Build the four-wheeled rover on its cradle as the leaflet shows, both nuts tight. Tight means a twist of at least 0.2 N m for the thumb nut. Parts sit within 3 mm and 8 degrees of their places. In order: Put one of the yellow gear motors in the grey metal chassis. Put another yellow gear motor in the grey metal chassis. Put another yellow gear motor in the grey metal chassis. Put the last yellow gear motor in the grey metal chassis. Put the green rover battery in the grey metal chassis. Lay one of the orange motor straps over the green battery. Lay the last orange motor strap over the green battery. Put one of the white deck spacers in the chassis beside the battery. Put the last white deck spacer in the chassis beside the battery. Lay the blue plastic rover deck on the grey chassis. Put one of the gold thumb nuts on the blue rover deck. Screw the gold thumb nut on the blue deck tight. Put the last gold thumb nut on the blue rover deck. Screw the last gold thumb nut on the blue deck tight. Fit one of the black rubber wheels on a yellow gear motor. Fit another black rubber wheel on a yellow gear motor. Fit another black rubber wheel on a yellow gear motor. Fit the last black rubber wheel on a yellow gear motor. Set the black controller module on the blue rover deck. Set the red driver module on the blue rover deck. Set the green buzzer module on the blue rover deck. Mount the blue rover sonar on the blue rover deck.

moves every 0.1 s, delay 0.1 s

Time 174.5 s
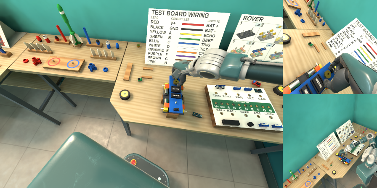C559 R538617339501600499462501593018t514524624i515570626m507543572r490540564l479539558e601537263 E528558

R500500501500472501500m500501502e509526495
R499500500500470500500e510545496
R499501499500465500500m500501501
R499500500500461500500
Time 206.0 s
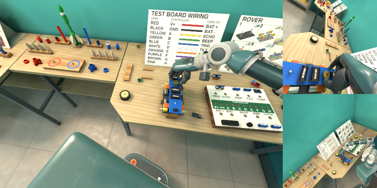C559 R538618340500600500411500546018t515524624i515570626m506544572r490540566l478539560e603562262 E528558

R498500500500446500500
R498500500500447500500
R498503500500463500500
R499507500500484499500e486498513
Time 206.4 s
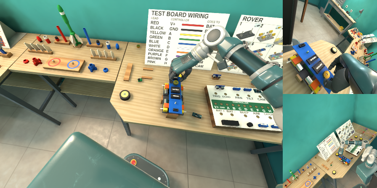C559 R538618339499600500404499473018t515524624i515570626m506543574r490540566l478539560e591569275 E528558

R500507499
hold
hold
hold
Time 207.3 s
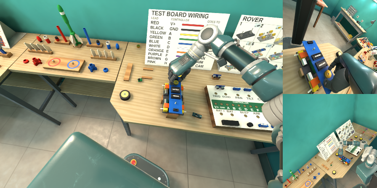C559 R538620339500600500409500459016t515525624i515568626m506543574r490540566l478539560e588568278 E528558

Rt500503499i500495499
Rt501517494i503480493m500500498r500500498l501500498
Rt503531487i506468485m500500497r500500497
Rt505537482i508462480m500500497r500500497l501500497
Rt505537482m500500497r500500497
Rt504537482m500500497r500500497l500500498
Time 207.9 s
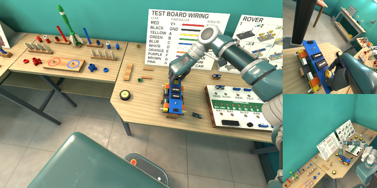C559 R538620340500600500409500459008t515531624i515564625m507544571r490540563l479539557e588569278 E528558

R499499499m500500497r500500497l500500498
Rt504535484i507464482m500500497r500500497l500500498
Rt504533485i507466484m500500497r500501497l500501498
Rt503531486i506468485m500500497l500501498
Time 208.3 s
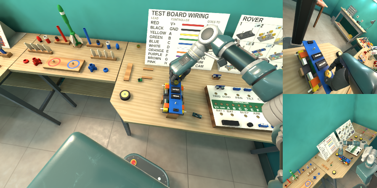C559 R538620339500600500409500459008t515531624i515564625m507544567r490540559l479540554e588568278 E528558

Rt503529488i506470487m500500497r500501498l500501498
R499499499500504500500t503528488i506471487l500501498
R499499499500508500500t502528489i505471488m500501498r500501498
R499499499500510500500t502527489i505472488l500501499
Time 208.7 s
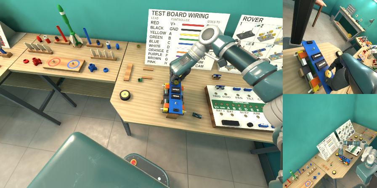C559 R538620339500600500407500463008t515531624i515564625m507544564r490541557l478541552e588569277 E528558

R499499500500510499500t504527489r499501499
R499499499500510499500t504529488i503470486r499502500
R498499499500511500500t505531486i503467484
R498499499500511500500t506533485i503466483r500501500
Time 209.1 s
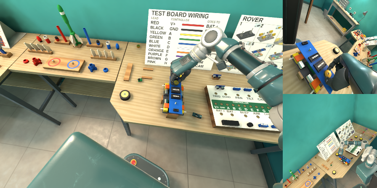C559 R538620339501600500403501478009t513531624i518564625m507545563r490543556l478542551e591569274 E528558

R499499500501510500500t508534485i504466483
R499499500501510500500
R499499500500511500500
R499499500500511500500t511533486i505468485
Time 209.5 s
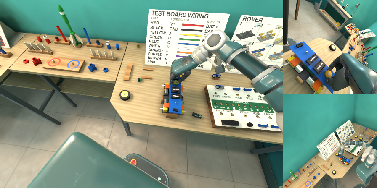C559 R538620339500600500400500493009t511531624i516564625m507545563r490543556l478542551e594570271 E528558

R499499500500511500500t511532486e506496495
R499499500500511500500t510531487i505469486
R499499500501510499500
R499499499501510499500t508531487i505471487
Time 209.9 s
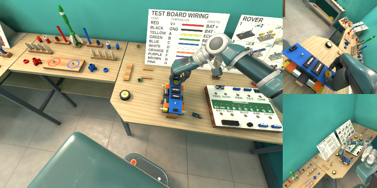C559 R538620339500600500400500509009t514530624i516564625m507545563r490543556l478542551e597569268 E528558

R499499499500511500500
R499499499500511500500
R498499499500511500500
R498499499500511500500
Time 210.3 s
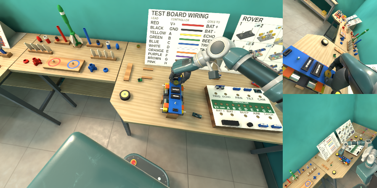C559 R538620339500600500403500524009t514530624i516564625m507545563r490543556l478542551e600568265 E528558

R498499499500511500500
R498499500500508500500
R498499500500505500500
R499499500500504500500
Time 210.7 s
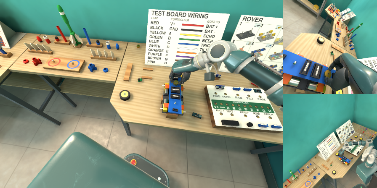C559 R538620339500600500407500536009t514530624i516564625m507545563r490543556l478542551e602568263 E528558

R499499499500504500500
R498499499500504500500
R498499499501504499500
R499499500501507499500t510530487
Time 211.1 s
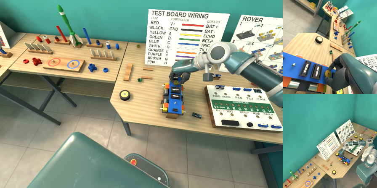C559 R538620339500600500409500541009t513530624i516564625m507545563r490543556l478542551e602568262 E528558

R498499500500509500500e503494497
R498499500500508500500
R498499499500506500500
R498499499500504500500t509532486
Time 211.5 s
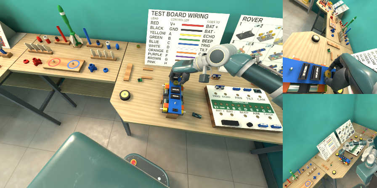C559 R538621339500600500414500551009t514530624i516563625m507545563r490543556l478542551e603566261 E528558

R499499499500504500500
R499499499500504500500
R498499499500504500500
R498499499500504500500
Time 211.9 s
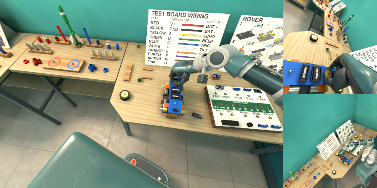C559 R538621339500600500417500555009t514530624i516563625m507545563r490543556l478542551e604565260 E528558

R498499499500504500500
R498499500500504499500
R499499500500504499500t511532486
R498499499500504500500
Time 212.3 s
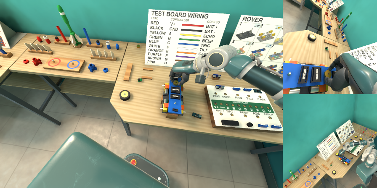C559 R538621339501600500420501560009t514530624i516563625m507545563r490543556l478542551e604565260 E528558

R498499499500504500500
R498499499500504500500
R498499499500504500500
R498499499500504500500
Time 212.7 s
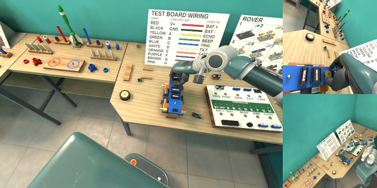C559 R538621339500600500423500564009t514530624i516563625m507545563r490543556l478542551e605564259 E528558

R498499499500504500500
R498499499500504500500
R498499499500504499500
R498499499500506499500
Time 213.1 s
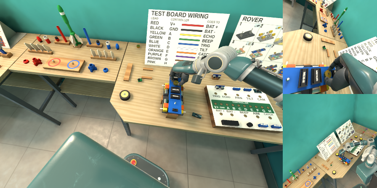C559 R538621339500600500426500568009t514530624i516564625m507545563r490543556l478542551e605564259 E528558

R498499499500509500500
R498499499500507500500
hold
R498499499500501500500t512532486
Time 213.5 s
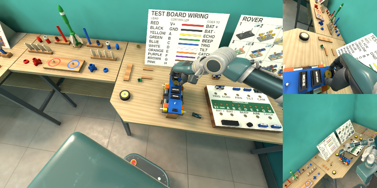C559 R538620339500600500433500574009t514530624i516563625m507545563r490543556l478542551e605563258 E528558

hold
Rt510528489i504475490
R498499500500498500500t504512497i501489497
R498500500500495499500t499500500i499500500
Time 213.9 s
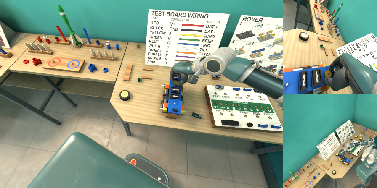C559 R538620339500600500432500574009t515530624i516564625m507545563r490543556l478542551e605563258 E528558

R498500500500496499500t500499500i500501500
R499499500500497500500t500499500i500502500
R499497500500486500500t501499500i500502500
R499494500500471500500t501496500i500504500m500500501
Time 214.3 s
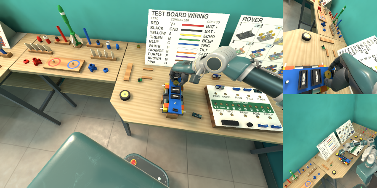C559 R538620340501600500427501568014t513527625i516566625m507545563r490543556l478542551e605564259 E528558

R498494501500460500500t501495500i500505500m500499505r500500503l500500503
R498497501500453500500t501497500i500503500m500498507r500498506l501498505e480509525
R498500500500457501500m500499507r500496505l501498506
R498504500500475501500m499500506r500498505
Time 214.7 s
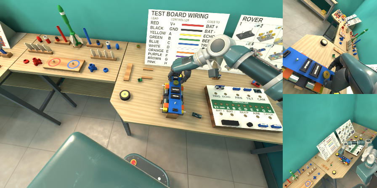C559 R538618340501600500401500515019t515523625i516570625m507543569r490542561l478541555e600567266 E528558

R499507499i499500500r500499504
R500505498r500500502l500500502
Rm500500501r500500502
Rm500500501
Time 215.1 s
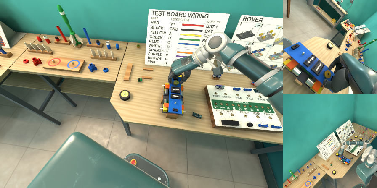C559 R538620340500600500400500501019t515523625i515571625m506543573r490540565l478540558e596569269 E528558

Rt500501500l500499501
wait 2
R500499499t500505500i500495500l501500500
Rt500505500
R500499499t500505500i500494500
Rt500505500i500494500
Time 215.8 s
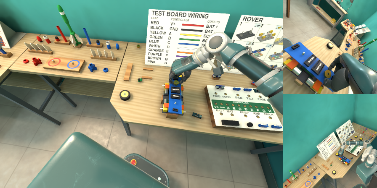C559 R538620340500600500400500502013t515527625i515567626m506543574r490540566l479539560e596569269 E528558

R499500499t500501499i500498499
Rt502515495i503484494m500500499r500500499l500500499
Rt503529488i505471487m500500497r500500497l500500497
R499499499500501499500t505538482i507463481
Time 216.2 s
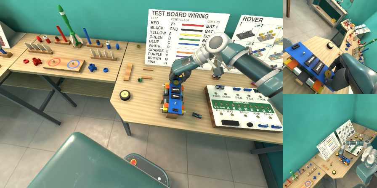C559 R538620339500600500400500502009t515529624i516565625m506543573r490540565l479539559e597569269 E528558

R499499499500504499500m500500497r500500497l501500497
R499499498500508500500m500500497r500500497
R499499498500510500500m500500497l501501498
R499499499500510500500t508533485i506467484m500500497r500500497l500500498
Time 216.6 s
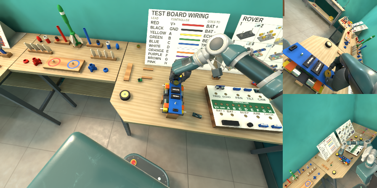C559 R539620339500600500400500510008t512531623i516564625m506543569r490540561l479539556e598569268 E528558

R499499499500510500500t510536483i507464482m500500497l500500498e505496495
R499499499500511500500m500500497r500501497l500500498
R499499500500511499500t509536483i507465483m500500497l500501498
R499499500500510499500t510535483i507466483m500501498
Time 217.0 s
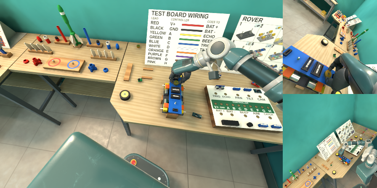C559 R539621339500600500403500525008t512531624i515564625m506543565r490540558l479540553e600568265 E528558

R499499500500510500500
R499499500500511500500t511534484i506467484m500501499r500501499l500501499
R499499500500508500500
R499499500500505500500
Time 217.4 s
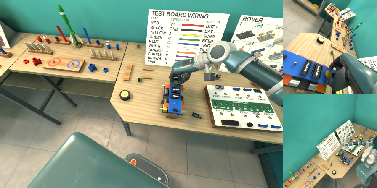C559 R538621339500600499408501538008t510531623i516563625m506544563r490541557l478541552e602567263 E528558

R500499500501504500500t514533485r499501499
R500499500501504499500i505468485
R499499500500504499500
R499499500500504500500
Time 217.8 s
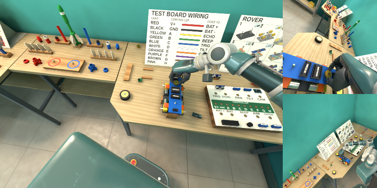C559 R539621339500600500410500543008t510531623i517563625m506545563r490542556l478541551e603567262 E528558

R499499500500504500500t515534485r500501500
R499499500500504500500
R499499500500504499500
R499499500500504499500t516534484
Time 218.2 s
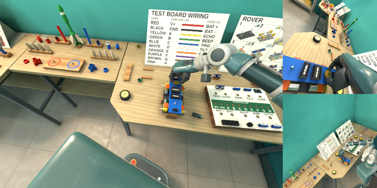C559 R538621339500600500412500547008t510531623i517563625m506545563r490543556l478541551e603567261 E528558

R499499500500504500500
R499499499500504500500e502496498
R499499499500504500500
R499499499500505500500
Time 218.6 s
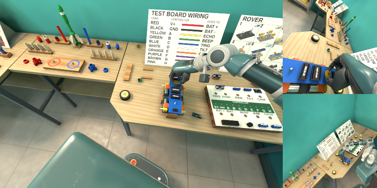C559 R538620339500600500414500552009t512530624i517563625m506545563r490543556l478541551e604565261 E528558

R499499499500505500500
R499499499500504499500t516534484i505469485
R499499499500504499500
R499499499500504500500
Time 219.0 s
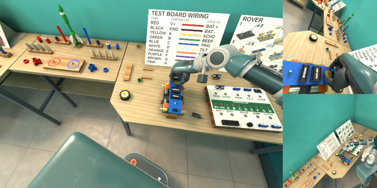C559 R538620339500600500417501556009t515530624i515563625m506545563r490543556l478541551e604565260 E528558

R499500499500499500500t511534484i506470487
hold
hold
hold
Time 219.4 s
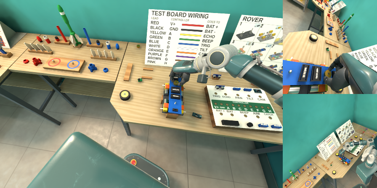C559 R538621339500600500417500555009t518530624i515564625m506545563r490543556l478541551e604565260 E528558

hold
Rt509532485
Rt508532486i506470487
Ri506471487
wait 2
R498499500500504500500
R498499500500507500500
R498499500501509500500
R498499500501509500500
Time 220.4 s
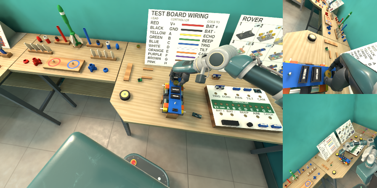C559 R538620339500600500420500560009t516530624i515564625m506545563r490543556l478541551e604564260 E528558

R499499500500507500500
R499500500500497500500
hold
hold
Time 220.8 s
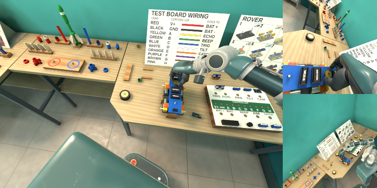C559 R538621339500600500421500562009t517530624i515564625m506545563r490543556l478541551e605564259 E528558

hold
hold
R498499500500504499500t508533485i506470486
R498499500500508500500
R498499500500510500500
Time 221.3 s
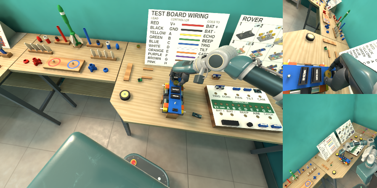C559 R538620339500600500423500564009t516530624i515563625m506545563r490543556l478541551e605564259 E528558

R498499500500510500500
R498499500500509500500t510535484i506469485
R499499500501509500500
hold
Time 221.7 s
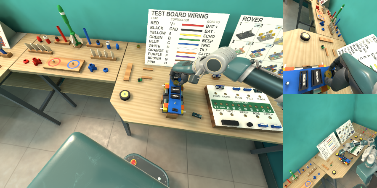C559 R538620339500600500432500573009t514530624i516563625m506545563r490543556l478541551e605563259 E528558

R499499500500503500500
hold
hold
R499499500500498500500t509528489i504476490
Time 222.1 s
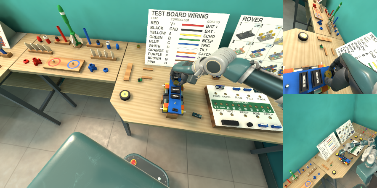C559 R538620339500600500434500575009t514530624i516563625m506545563r490543556l478541551e606563258 E528558

R498499500500495500500t503510498i501491498
Rt500499500i500501500
Rt500499500
R499498499t500499500i500502500
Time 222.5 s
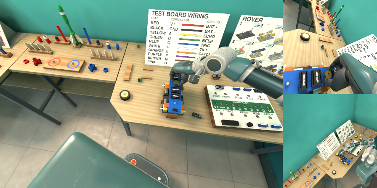C559 R538620339500600500431500572012t513527624i516565625m506545563r490543556l478541551e605563259 E528558

R499497499t501499500i500502500
R499497499t501495499i500505500m500500502r500499501l500499501
Rt501496500i500505500m500499506r500498504l500499504
Ri500503500m500500506r500499503l500499503
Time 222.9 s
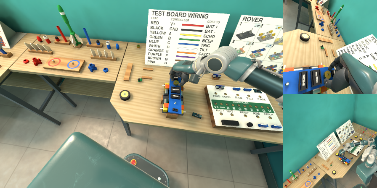C559 R538619339500600500431500572018t514524624i516569625m506544564r490542557l478541552e606563258 E528558

Rt501500500m500500506r500499507l501499506
Rm500500505r500499505l501499504
R498499500t500497500i499503500m500500502r500499505l501499504
R498494500t500495500i499505500m500500502r500500502
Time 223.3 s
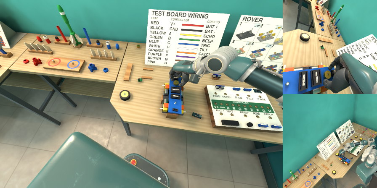C559 R538619339500600500431500572019t515523624i516571625m506544572r490540564l478539558e606563258 E528558

R501486499500501499500m500500502e501490500
R512474498501507498500e507481491
R526466497501514497500
R541474498501523497500
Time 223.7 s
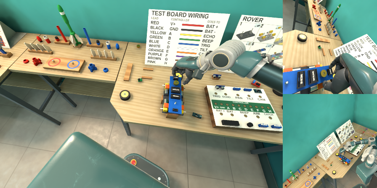C559 R542612339501600501436500577026t515518624i515575625m506544574r490540566l479539559e607558257 E528558

R552488499500530497500
R557498501500534498500
R557500504500536499500
R557501507500535501500e505497487
